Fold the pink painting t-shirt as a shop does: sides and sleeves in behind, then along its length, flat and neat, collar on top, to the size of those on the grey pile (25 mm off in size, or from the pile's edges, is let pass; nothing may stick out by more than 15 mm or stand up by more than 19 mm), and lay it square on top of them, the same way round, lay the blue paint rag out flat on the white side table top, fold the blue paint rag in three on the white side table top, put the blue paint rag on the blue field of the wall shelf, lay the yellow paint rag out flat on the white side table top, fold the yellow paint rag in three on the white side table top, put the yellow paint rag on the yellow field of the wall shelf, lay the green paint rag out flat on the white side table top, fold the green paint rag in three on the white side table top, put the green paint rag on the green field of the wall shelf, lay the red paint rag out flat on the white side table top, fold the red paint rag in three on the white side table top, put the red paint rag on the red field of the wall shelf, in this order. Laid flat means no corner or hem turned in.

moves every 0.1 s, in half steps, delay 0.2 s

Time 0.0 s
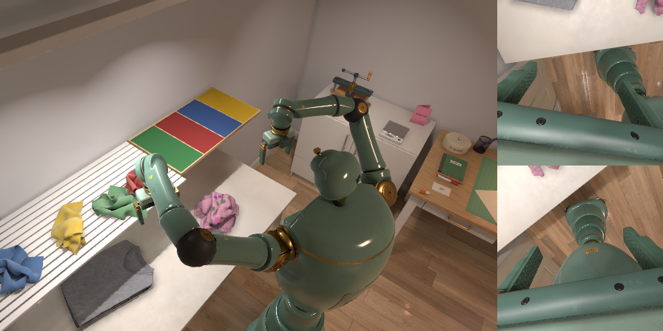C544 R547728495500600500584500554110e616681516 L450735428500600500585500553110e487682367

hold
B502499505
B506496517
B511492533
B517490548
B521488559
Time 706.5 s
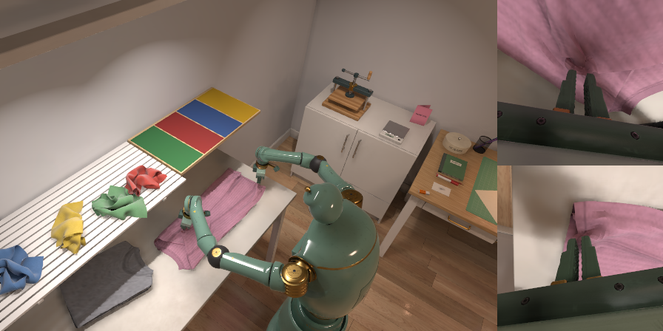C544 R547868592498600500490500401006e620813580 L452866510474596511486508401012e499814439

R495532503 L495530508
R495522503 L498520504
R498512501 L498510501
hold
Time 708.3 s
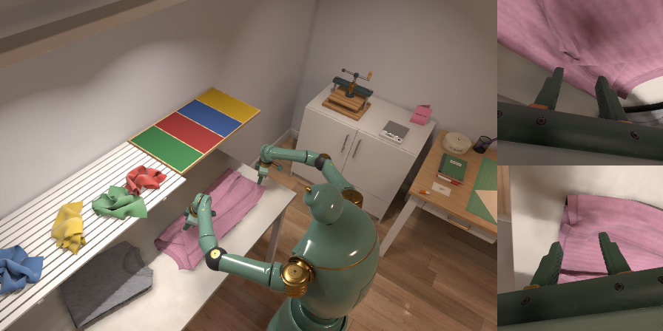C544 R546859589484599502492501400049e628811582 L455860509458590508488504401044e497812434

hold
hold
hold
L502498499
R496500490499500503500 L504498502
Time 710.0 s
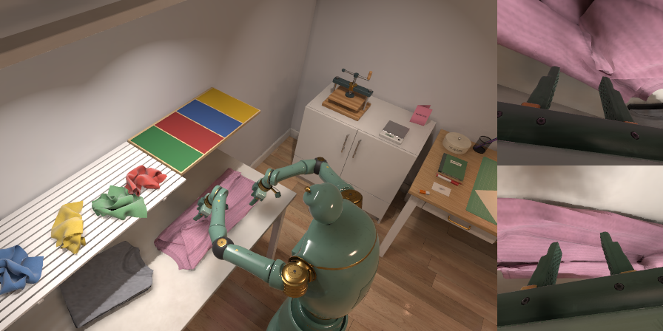C544 R535860550460592507484501401053e622817580 L467860526448585510482500402054e503813448

R477502413502504515500 L527502535500504507500
R480502426501504513500 L525502532500504507500
R485502446500504512497 L517500523500504504500
R492500468 L510498513
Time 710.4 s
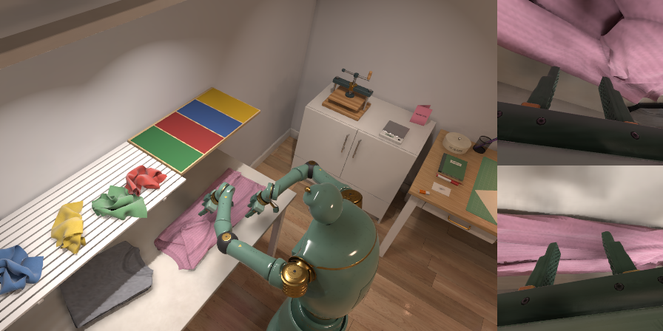C544 R530861531451587510480500402057e611819575 L472861534444582511479499402054e507813454

L506498506
hold
L500498500
hold
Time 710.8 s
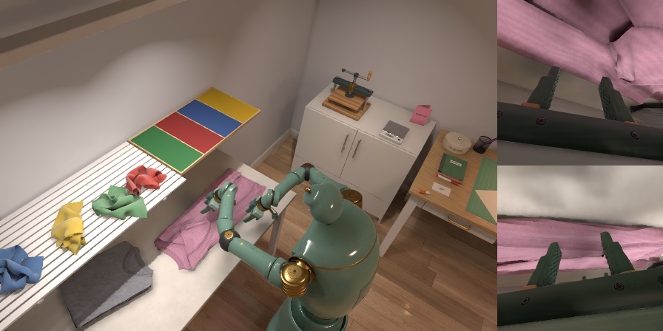C544 R528861525448585511479500402054e606821572 L474861536443581512478499402054e509813457

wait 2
B501500499
B502499496
B505498492
B507498488
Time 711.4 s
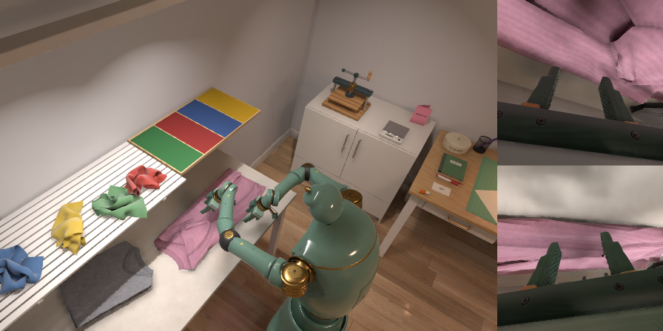C544 R528861526448585511479500402054e607821573 L474861537443581512478499403054e509813458

R500500500 B509497484
B512496480
B514495477
B516495474
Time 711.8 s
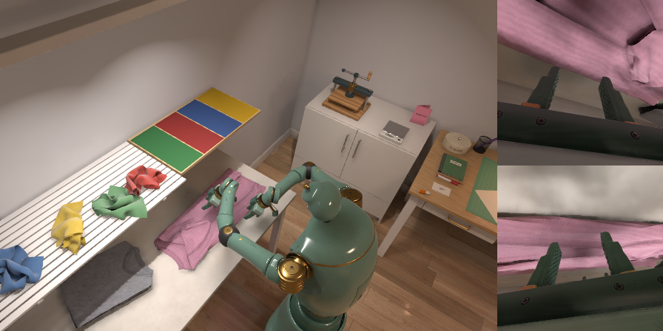C544 R529861531449585513476500403054e609821575 L475861544444581514475499403054e508813464

B517495472
B518494470
B519493468
B520493466
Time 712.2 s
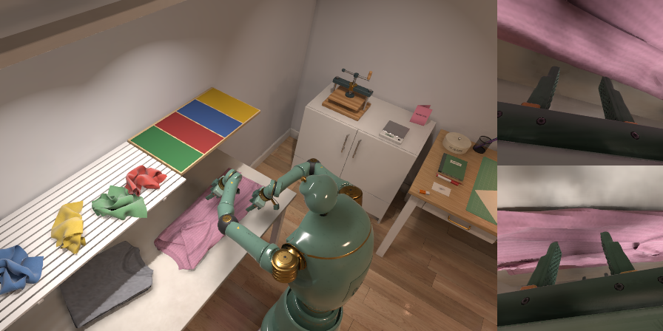C544 R533861547450585517467500406054e618821584 L481861564445581519466499406054e506813484

B520493467
L501498497501500502500 B520493467
B520493467
B519493468
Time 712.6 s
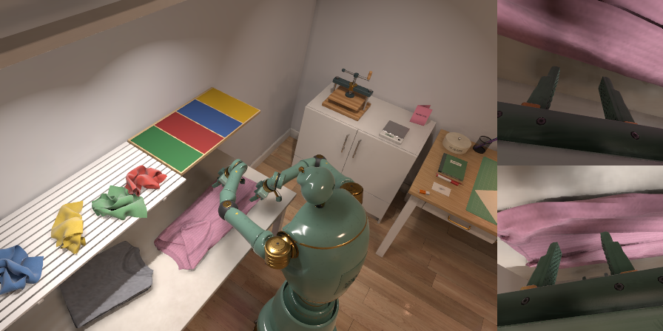C544 R538861562452585521459500409054e625821591 L488861584447581524458499409054e506813499

B518494470
B517494472
B515495474
B513496478
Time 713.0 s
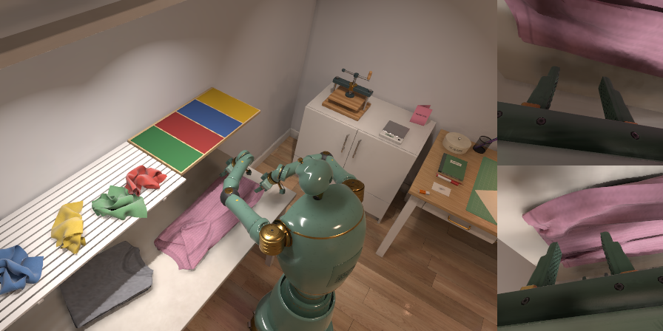C544 R547861579454585526449499414054e637821599 L499861606449581530448499414054e508813522

B511496482
B509497485
B507498489
B504498493
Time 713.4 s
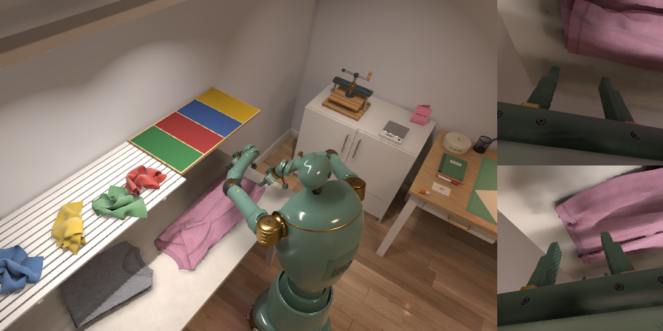C544 R552861589456585529444499417054e643821603 L506861619451581533443499418054e510813533

hold
hold
hold
hold
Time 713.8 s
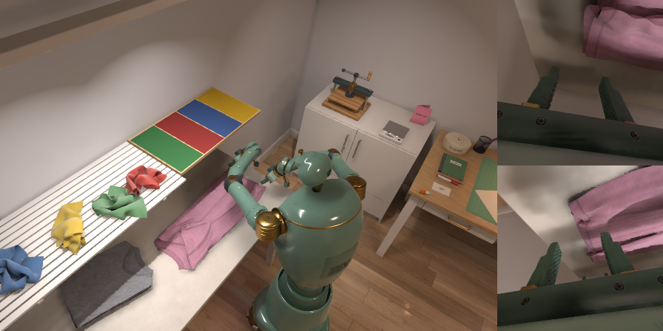C544 R554861591456585530442499418054e645821603 L509861623452581534442499419054e510813536

hold
hold
R500506500 L500504500
R500514504500500500503 L500512500500500500503
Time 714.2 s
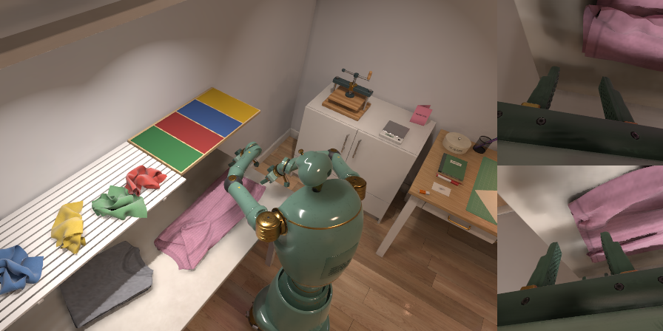C544 R554861591457585530442500418054e645821603 L509861623452581534442499419054e510814536

R501524509 L498522501
R502532511500500500493 L497528502500500500493
R503536512 L497532502
R502534511 L499532503
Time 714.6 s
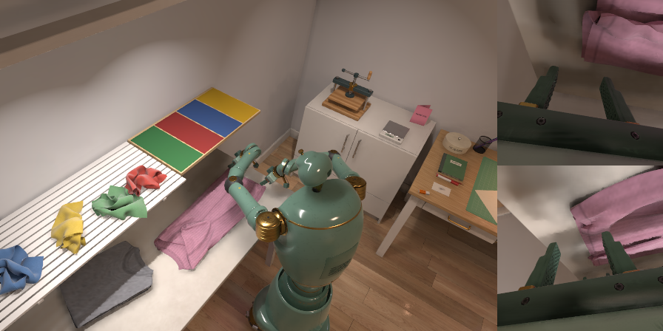C544 R554866593457585530443500418050e646824603 L508865623452581534442499419057e511816536

R500534507 L500534500
R500534504 L498532501
R501526502 L500526500
R500518500 L499518498
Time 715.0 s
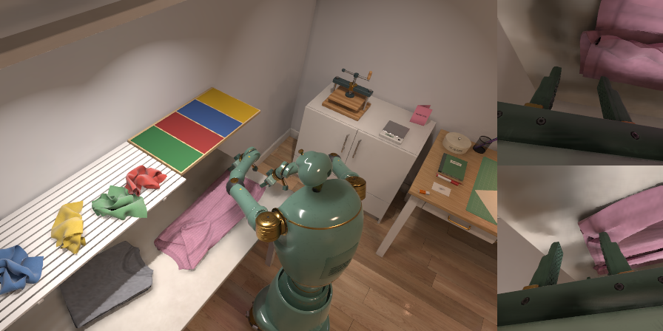C544 R554873595457585530443500418050e647828602 L508872623452581533442499419050e513818536

hold
hold
L500500500
R502500499
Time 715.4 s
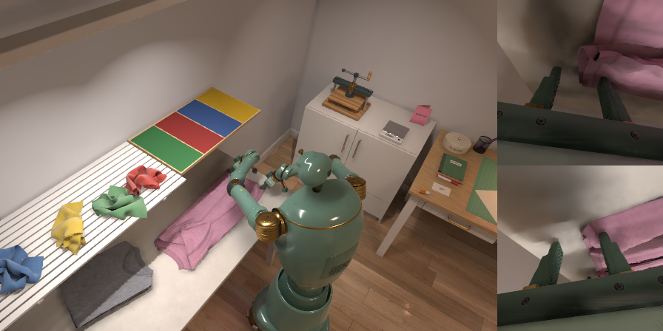C544 R554876595457585530442500418050e647830601 L508875623452581534442499419050e514820536

hold
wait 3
R500502500 L501502497
hold
R501502497 L500502500
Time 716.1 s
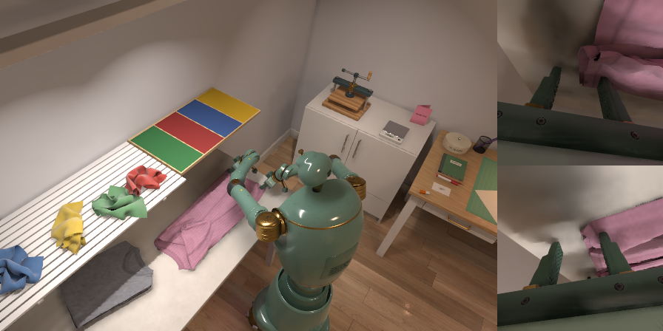C544 R554876595456585530442499418050e648830601 L508875624452581534442499419050e514821536

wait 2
R500504500 L500502500
L499504498
R498502497 L497502495
R495504492502500499490 L496502493502500499490
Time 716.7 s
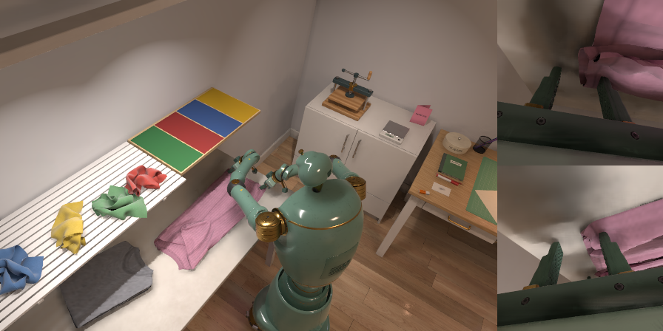C544 R554877595456585530442499418050e648830601 L508876623452581534442499419050e514821536

R494504490 L493504493
R494502490499500498480 L494504490500500500490
R495504492 L494504490
R495504492502500499490 L495504492499500498490
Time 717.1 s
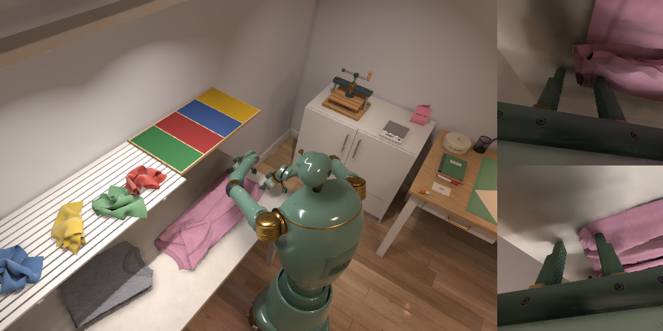C544 R553876594456584531443500418040e647831600 L507876622452581534442499419040e512821535

R494502490 L494504490
R494504490499500498490 L494504490500500500490
R494504490 L492504491
R495504492500500500495 L493504493499500498495
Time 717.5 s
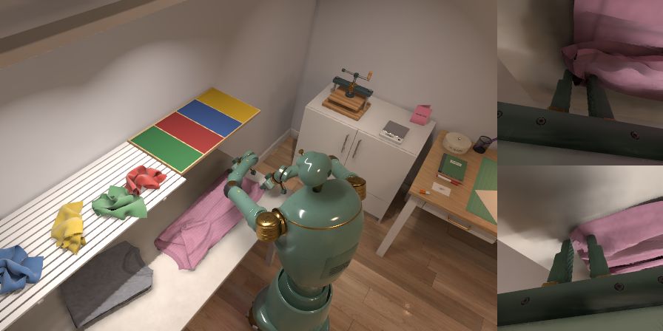C544 R552876592456584531442500418020e645831600 L506876620452581534441499419020e510821534

R496502493500500500495 L496504493499500498495
R498504497
hold
hold
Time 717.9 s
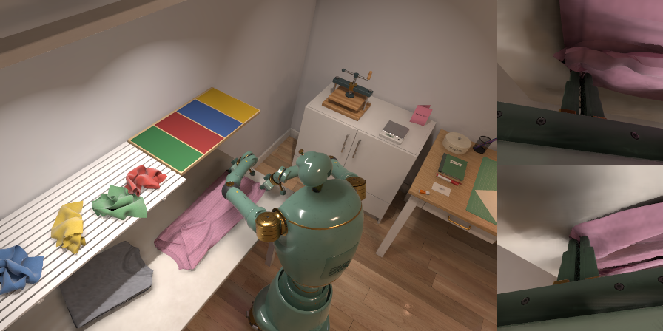C544 R551876590456585531442500418003e643831600 L504876619452581534441499419004e508821532

R500502500
hold
hold
R499504498
hold
hold
hold
hold
R500502500
hold
hold
R499504498
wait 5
R500502500
hold
hold
R499504498
hold
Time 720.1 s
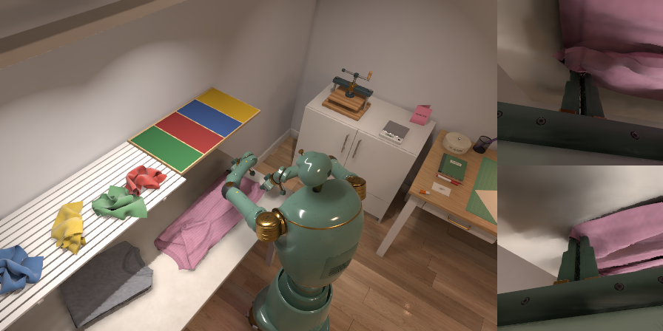C544 R551876590456585531442500418003e643831600 L504876619452581534441499419004e508821532

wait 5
R500502500
hold
hold
R499504498
hold
hold
hold
L499506498
hold
L499504498
hold
hold
R500502500
hold
hold
R499504498
hold
hold
hold
hold
R499496498 L499500498
R499490498 L499494498
R498480497 L498484497
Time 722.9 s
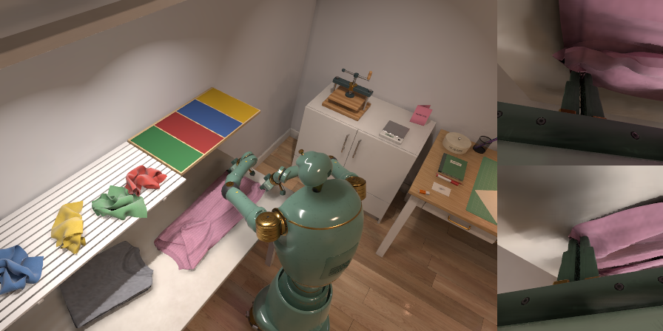C544 R551876590456585531442500418003e643831600 L504876619452581534441499419004e507821532

R497472495 L498474497
R499470494 L499468498
R500470496 L499470498
R500476496499502498500 L499478498
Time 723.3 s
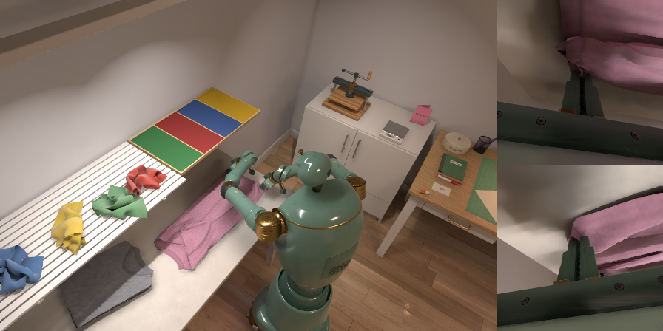C544 R551873590457585530442500418003e642829601 L504873618452581534442499419003e506820532

R498484497 L499484498
R499492498
L502496499
hold
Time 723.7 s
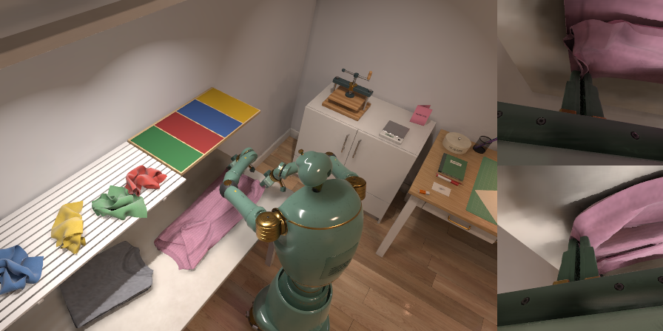C544 R550868589457585530442500419003e640826601 L504868618452581534441499419003e505818532

hold
hold
R499490494501500502500 L497488495
R494478487502500503500 L494476487503500501500
R491462478505498504500 L490462480504500502500
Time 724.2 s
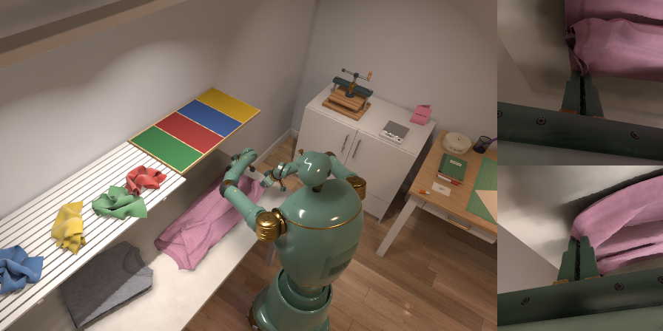C544 R550867589458585530442500419003e640826601 L504867618452581534441499419003e505818532

R487454468506498506500 L487454475503500505500
R485452465504500507500 L483452473503500505500
R484454463503500505500 L479452471503500505500
R482456459505500504500 L476454465503500505500
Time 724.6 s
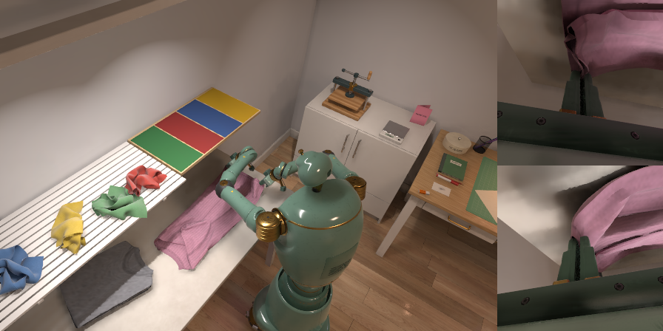C544 R548859583454582533442500418003e635821602 L501858614450579536441500419003e498814527

R479460454505500504500 L476458461503498505500
R478464453503500505500 L476464458503498505500
R476468454 L475470457503500505500
R476474454502500503500 L473476456
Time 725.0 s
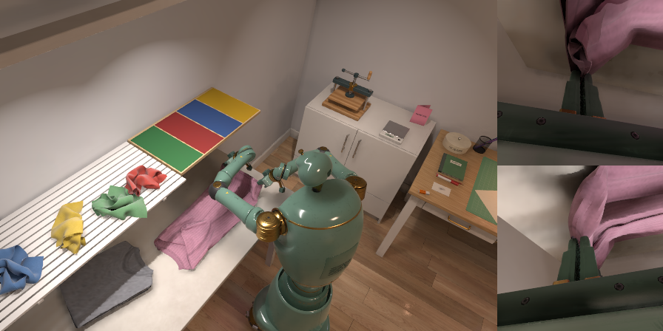C544 R544851576451580535442501418003e628816601 L497850607447576538441500419003e492811522

R474480450 L470482455
R471486450 L470486452501498502500
R469490451501500502500e450492472 L473490453
R476492458 L478492462499500503500e478490464
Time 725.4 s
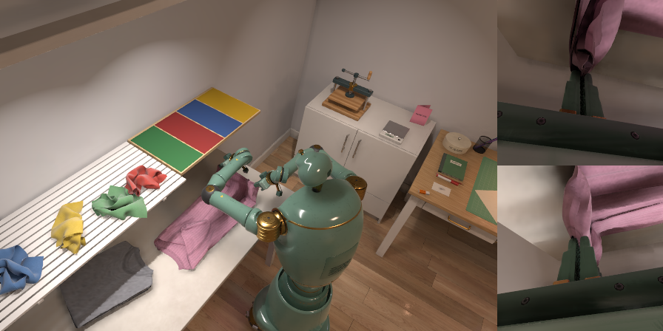C544 R539845565449578536442501418003e617810597 L491845598446574540441500419003e484809513

R485494472 L483494473
R494496487 L492496486
R500498496
hold
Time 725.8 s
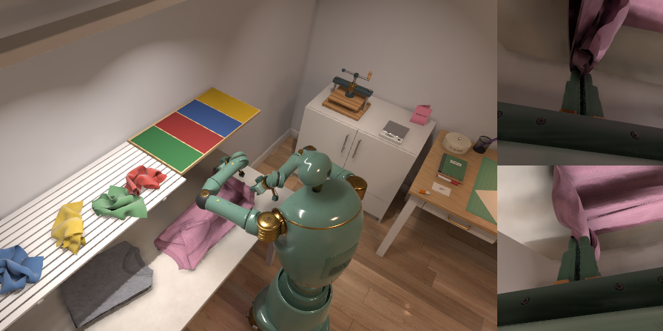C544 R533843557449578537442501418003e608808592 L486843590445573540441500419003e479807506

hold
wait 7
B499501500
B498506500
B495512500
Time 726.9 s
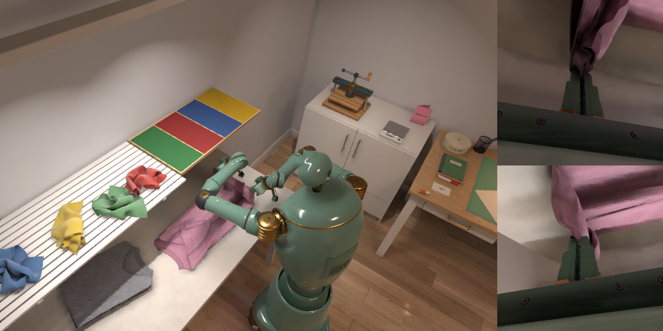C544 R533843556449578537442501418003e608808591 L486843589445573540441499419003e479807505

L498500497 B492518500
B489523500
B486529500
B484534500
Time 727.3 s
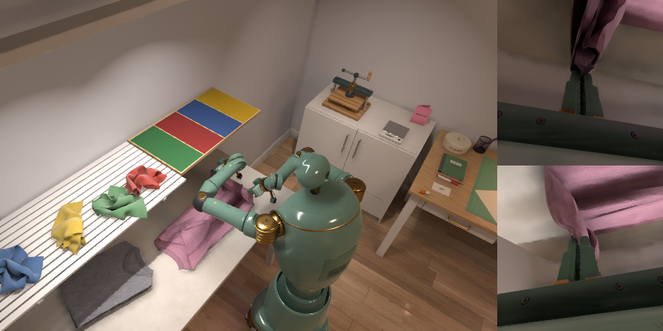C544 R530843552449578537442500418003e605808587 L483843585445573539441499419003e476807501

B482538500
B481541500
B480545500
B479546500
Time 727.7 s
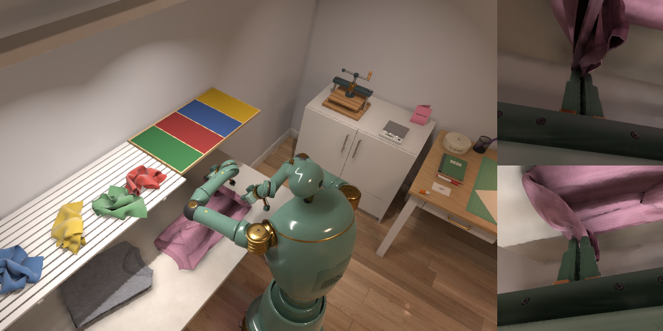C544 R521843539449578537442500418003e595808574 L473843572445573539441499419003e467807488

B478548500
B478548500
B478546500
B478546500
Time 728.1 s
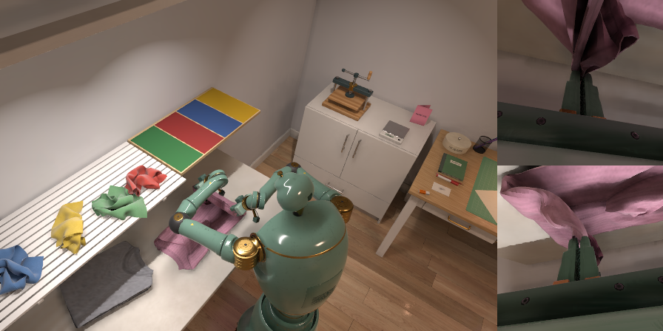C544 R508843521449578537442500418003e582808556 L461843554445573539441499419003e454807470

B480544500
B482539500
B483536500
B485532500
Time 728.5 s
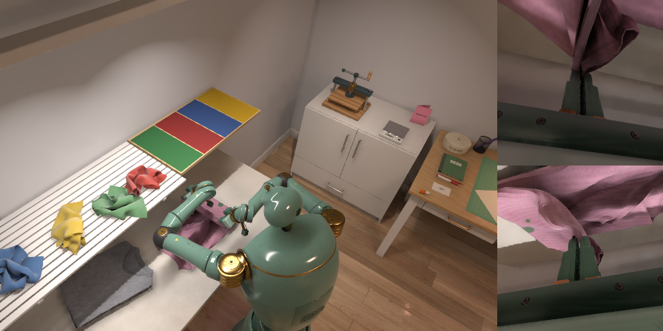C544 R494843501449578537442501418003e567808535 L446843534445573540441500419003e439807448

B488527500
B490521500
B493515500
B496509500
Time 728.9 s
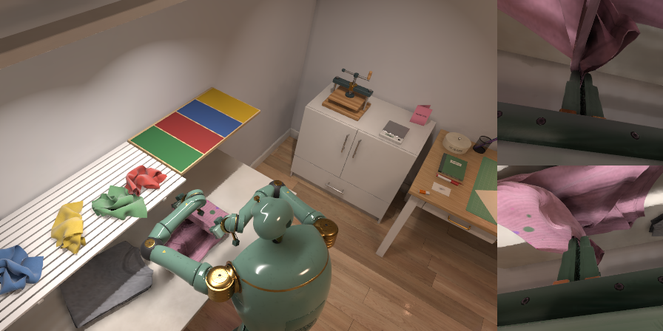C544 R486843490449578537442501418003e561808526 L439843523445573540441500419003e432807439

hold
hold
hold
hold
